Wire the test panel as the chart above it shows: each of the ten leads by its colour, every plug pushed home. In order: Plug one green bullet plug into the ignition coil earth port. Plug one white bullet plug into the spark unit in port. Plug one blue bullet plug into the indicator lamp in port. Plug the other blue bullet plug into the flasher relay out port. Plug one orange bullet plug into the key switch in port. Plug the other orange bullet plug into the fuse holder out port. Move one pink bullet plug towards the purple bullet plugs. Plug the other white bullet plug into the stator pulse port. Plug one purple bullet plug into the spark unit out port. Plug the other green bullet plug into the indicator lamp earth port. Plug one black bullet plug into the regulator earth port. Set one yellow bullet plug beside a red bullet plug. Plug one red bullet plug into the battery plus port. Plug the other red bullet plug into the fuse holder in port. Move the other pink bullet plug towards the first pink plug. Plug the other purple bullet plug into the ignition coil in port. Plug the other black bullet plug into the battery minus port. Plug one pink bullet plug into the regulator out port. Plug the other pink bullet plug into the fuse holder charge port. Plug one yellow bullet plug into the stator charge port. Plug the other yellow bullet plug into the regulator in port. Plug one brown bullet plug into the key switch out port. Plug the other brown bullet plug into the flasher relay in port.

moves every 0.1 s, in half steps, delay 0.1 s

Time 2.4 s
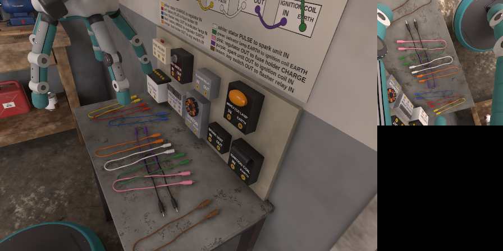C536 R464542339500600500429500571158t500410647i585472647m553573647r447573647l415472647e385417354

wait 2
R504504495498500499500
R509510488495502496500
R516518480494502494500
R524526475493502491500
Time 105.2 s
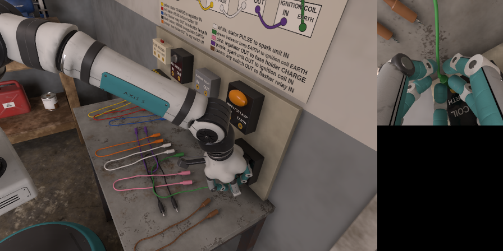C536 R535624356533592520578462550021t500481647i518494646m511515647r490515646l482494647e418533353

hold
R498498499
Rm496501499r503500499
R497496501
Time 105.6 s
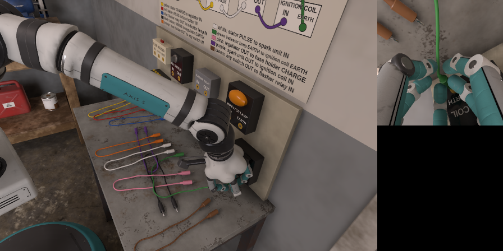C536 R535624356533592520578462550021t500481647i518494646m511515646r490515646l482494647e418533353

hold
Rm496501500
hold
Rr503500500
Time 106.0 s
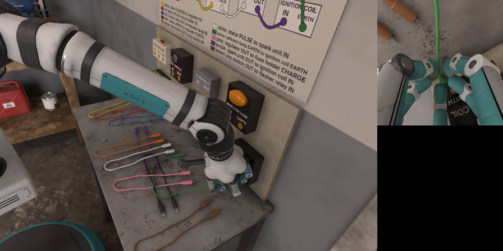C536 R535624356533592520578462550021t500481647i518494646m511515646r490515646l482494647e418533353

hold
R498498499502500494500
R498500499506500489500m497501499r502501499
R498500499509500488500
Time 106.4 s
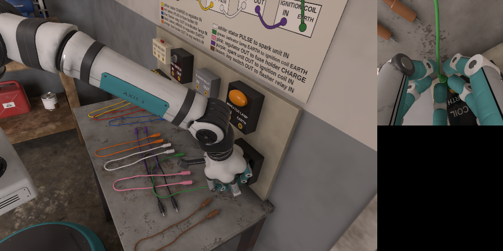C536 R535624356534592520577460550021t500481647i518494646m511515647r489515647l482494647e418532353

R498502499507500488500
R496502499507500488500r502501500
R496500499509502488500
R498500499509500488500m497501500
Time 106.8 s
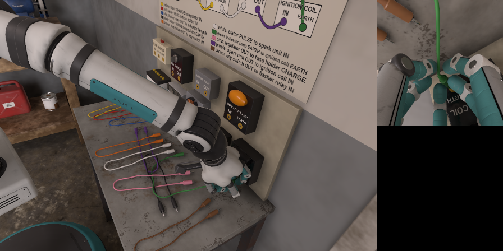C536 R535624356542587525573451548021t500481647i518494646m511515646r489515646l482494647e415530352

R500502500507500488500t500499500
R499502502507500488500m498501500r502501500
R497502501507500488500
R498502499506500489500m499501500
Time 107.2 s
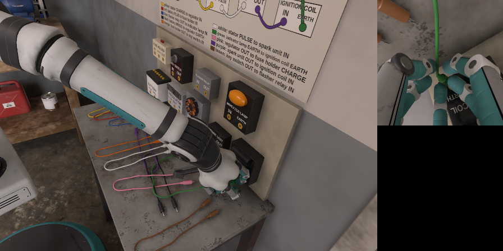C536 R535625357550581530568442544022t500480647i518494646m510516646r490515646l482494647e413529351

R500502500506500489500t500501499
R499500502505500493500r501500500
Rt500501500m499500500
Rm500499500
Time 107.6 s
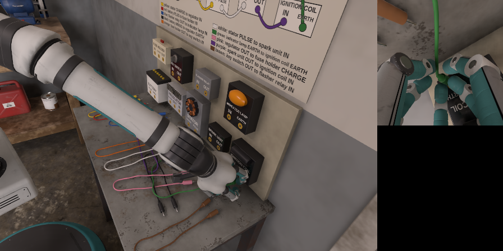C536 R535625357556576533564435542022t500481646i518494646m510516647r490516647l482494647e412529350

Rr500499500
R500500500501500498500t500499500i501500500m502500500r499501500l498500500
R500500500503500497500t500497500i503499500m503502500r497503500l497499500
R498498499505500493500t500496500m503503500r497503500
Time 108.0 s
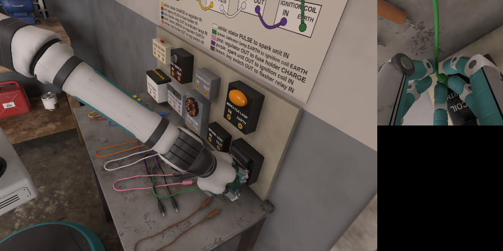C536 R536625357556576533563435542022t500481647i518494647m510516647r490516647l482494647e412529350

R498498499509500488500t500498500m502502500r498501500
R497498501512502483500r499500500
R497500501512502483500
R499500502512502483500
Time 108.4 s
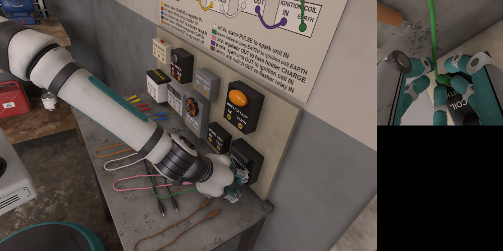C536 R536625357562569537558427537029t500478647i521493646m513518647r487518647l479493647e412528349

R500500500513500481500
R498500499511500481500
R498500499511502483500
R499498502510502484500
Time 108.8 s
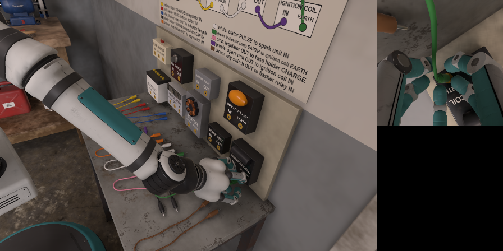C536 R536625357571556543548417530029t500478647i521493647m513518647r487518647l479493647e412529348

R499498502509500488500
R500498500505500491500
R498498499
hold
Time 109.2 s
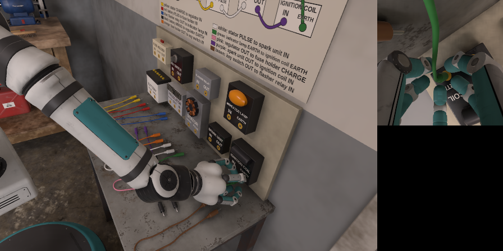C536 R537625358576547545540412524029t500478647i521493647m513518647r487518647l479493647e413530347

hold
hold
Rt500503500i497501500m498498500r502498500l504501500
R497496501t500505500i495501500m497496500r503496500l505502500
Rt500505500m497496500l506502500
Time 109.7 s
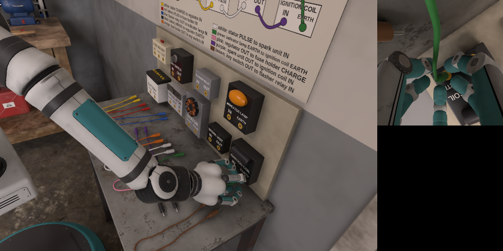C536 R537625357576547545540412524026t500479647i520494647m513517647r488517647l481493647e413530347

R497496501t500505500i495502500m497496500r503496500l506502499
Rt500505500i495502500m497496500r503496500l506502499
Rt500505500i495502500m497496500r503496500l506502500
Rt500505500i495502500m497495500r503495500l505502500
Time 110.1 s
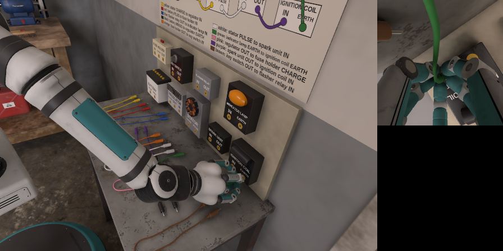C536 R537625358576547545540412524014t500486647i514495647m509513647r491512647l488496647e413530347

Rt500500499i495502500m499499500r500499500l505502500
Rt500504498i496501497m497496497r503496497l505502497
Rt500512494i486504491m491488491r509488491l514505491
Rt500517491i479507486m486481486r514481486l522507485
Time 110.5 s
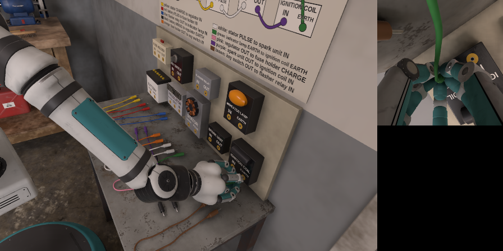C536 R536625358576547545540412524012t500487647i512496647m508511647r492511647l489497648e413530347

R500498500t500518489i477507484m485479484r515479484l524508483
R501500503
R503500503r514481484
R503500503m485481484
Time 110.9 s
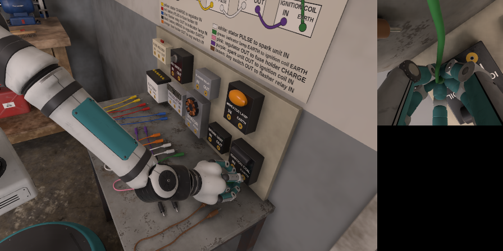C536 R537624358576546545540411524008t500488647i511496646m508510647r493510647l491497647e413530347

R505500504
R505500504
R505500504
R505500504
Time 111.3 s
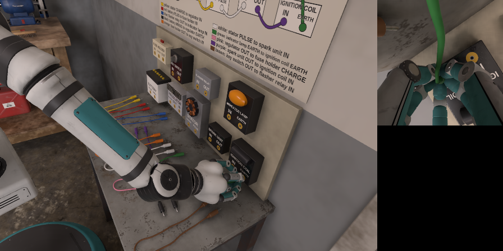C536 R538624358576546545540411524008t500488647i511496646m508510647r493509646l491497647e413530347

hold
R507500505
hold
R508500507
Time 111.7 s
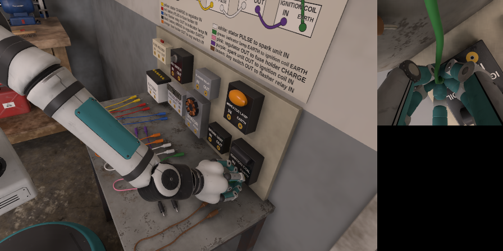C536 R538624358576547545540411524008t500488647i511496646m508510646r493509646l491497647e414530347

R508500507
R508502507
hold
hold
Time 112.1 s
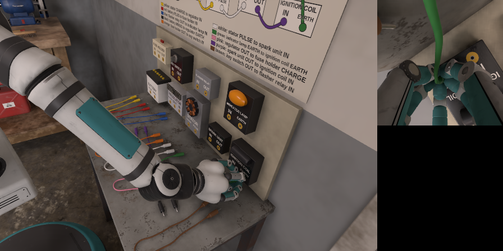C536 R538624358576546545540411524008t500488647i510496646m508510646r493509646l491497647e414530347

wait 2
R506500506
hold
R508502507
R508502507
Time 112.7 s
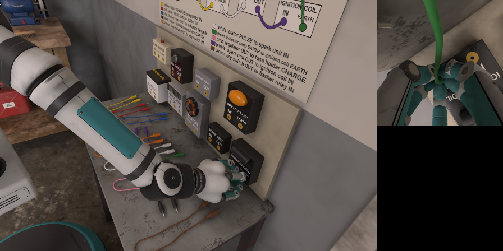C536 R539624359576547545540411524008t500488647i510496646m508510646r493509646l491497647e414531347

R508502507i478509484m485482485r514482485l523507483
R510500508i478508485m486481485r514481485
hold
hold
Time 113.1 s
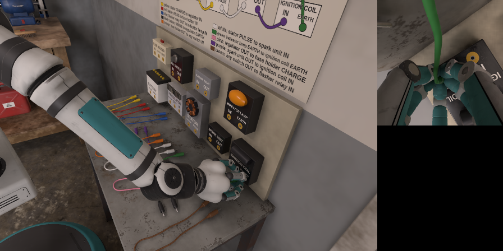C536 R539624359576547545540412524008t500488647i510496646m508509646r493509646l491496647e415531347

R506500506
R505500504
R503500503
R499502502
R497502501
R496500501
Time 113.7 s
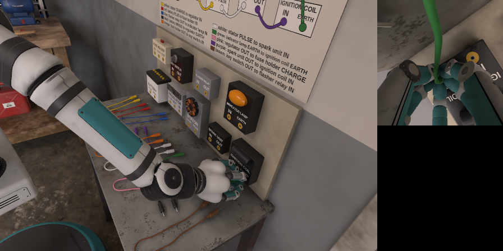C536 R539624359576546545540411524008t500488647i511496646m508509646r493509646l491497647e415531347

R494500500
hold
R492500497
hold
R492500497
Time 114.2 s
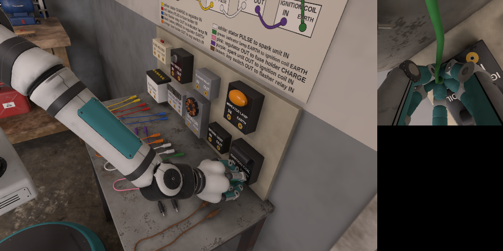C536 R539624359576546545540411524008t500489647i511497647m508510647r493510647l490497647e414530347

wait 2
Rt500509496i488504493m492489493r508490493l512504493
R496500499t500499500i499500500m500499500r500499500l501500500
Ri501500500m501500500r499500500l499500500
Rm500500499r500500499l500500499
Rt500500499i500500499m500500499r500500499l500500499
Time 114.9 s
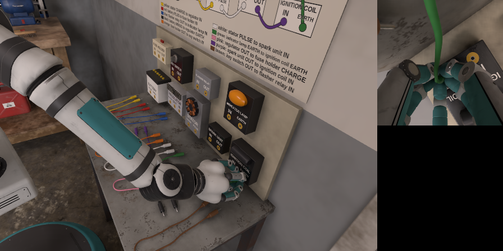C536 R539624359576546545540411524012t500486647i512496648m509511648r492511648l489497648e414530347

R494498498t500499499i501499499m500500499r500500499l500500499
R491498497t500495499i505498499m503503499r498503499l496498499
R487496495t500492500i508497500m505507499r495506499l490496499
R488496493t500490500i510497500m506509499r493509499l488496499
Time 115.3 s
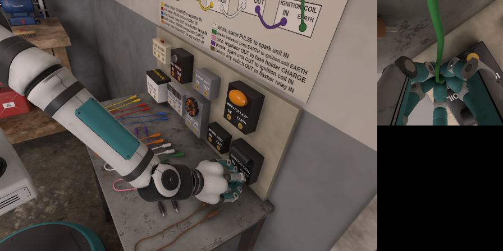C536 R537625358576547545540412524017t500484646i515495646m510513646r490513647l487496646e414530347

R489496494m504506500r495507500l491497500
R489496494r498503500
R489496494r500501501
R489494494
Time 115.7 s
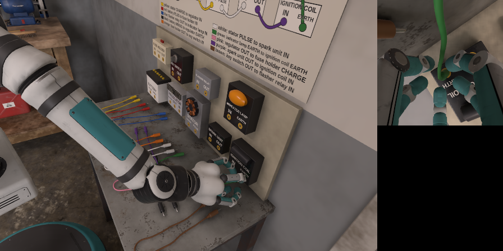C536 R535624357576547545540412524034t500475646i523493646m515520646r485520646l476492646e412529347

R489494494
R489494496
R489494496
R489494496
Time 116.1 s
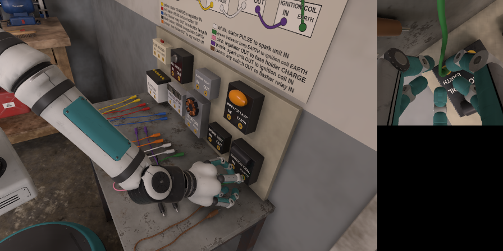C536 R533623356576547545540412524034t500475646i524493646m515520646r485521647l476492646e411528346

R489494494
R489494494
R489494496
R489494496
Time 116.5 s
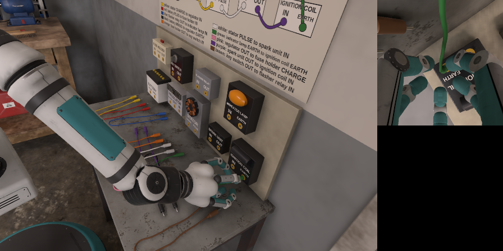C536 R531623354576547545540412524034t500475646i524493646m515520646r485521647l476492646e409527346

R491492495
R491490495
R491490495
R491490497
